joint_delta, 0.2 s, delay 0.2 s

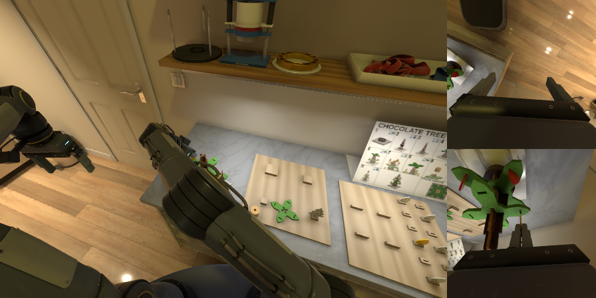R joints -65 72 -43 57 -10 68 86, 552 114 1057, 44 -38 -81, 66 75 0, 2. L joints 4 11 -25 79 -13 82 -28, 400 464 1163, 0 0 -100, 0 100 0, 110. Torso joints 570. Base. Camera 54 1 1586, 70 -2 -71, -3 -100 0

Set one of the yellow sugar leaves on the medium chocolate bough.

R499505501501501497504501 B500500500
